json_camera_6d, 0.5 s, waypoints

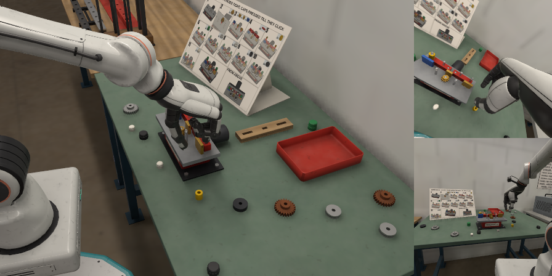R -30 2 949, 1 76 65, 92 -26 29, 19, tips 21 38 177, 21 96 178, 9 61 105, -14 57 94, -31 55 85. Base. Camera 755, 0 -77 -64
{"arm": {"position": [-0.030, 0.002, 0.949], "rotation": [-0.390, -0.597, 0.701, 0.921, -0.258, 0.293], "gripper": 0.019, "thumb": [0.021, 0.038, 0.177], "index": [0.021, 0.096, 0.178], "middle": [0.009, 0.061, 0.105], "ring": [-0.014, 0.057, 0.094], "little": [-0.031, 0.055, 0.085]}, "base": [0.000, 0.000, 0.000]}

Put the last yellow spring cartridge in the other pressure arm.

{"arm": {"position": [-0.021, 0.091, 0.961], "rotation": [-0.393, -0.584, 0.711, 0.920, -0.250, 0.303], "gripper": 0.019, "thumb": [0.021, 0.038, 0.177], "index": [0.021, 0.094, 0.178], "middle": [0.009, 0.062, 0.106], "ring": [-0.014, 0.057, 0.094], "little": [-0.030, 0.055, 0.085]}, "base": [0.000, 0.000, 0.000]}
